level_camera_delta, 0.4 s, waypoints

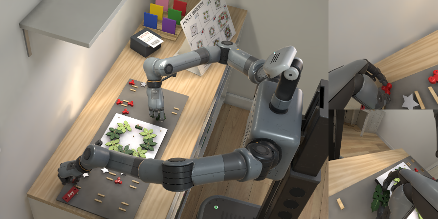R 81 1435 1294, 6 100 6, 5 6 -100, 23, tips 16 19 108, 26 72 110, 6 44 64, -13 42 57. L -250 1459 957, 0 100 0, 100 0 -6, 7, tips 16 -31 123, 25 -63 125, 6 -45 64, -13 -42 57. Base. Camera 1486, 5 73 68, 100 -7 0

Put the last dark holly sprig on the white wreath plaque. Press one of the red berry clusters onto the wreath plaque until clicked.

R422488443495561508485t502509498i499491497m500501500r500501499 L500500500500500500493t503488497i499512496m500500500r500501500 B500500500
